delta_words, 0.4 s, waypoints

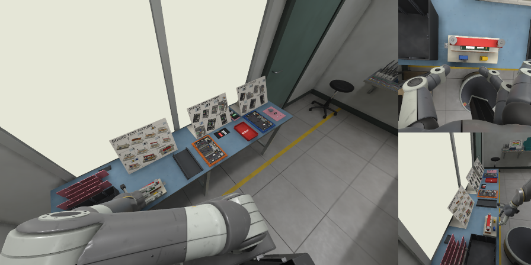R -346 876 243, -19 92 33, 83 -3 55, 66, tips 0 -45 176, 30 123 158, 0 44 178, -30 125 157. Base. Camera 1062, 0 76 65, 100 0 0

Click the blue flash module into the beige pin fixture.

R right 3 up 13 near 5 tipaway 0 open 14t500493500i500502498m500507500r500500501 B500500500
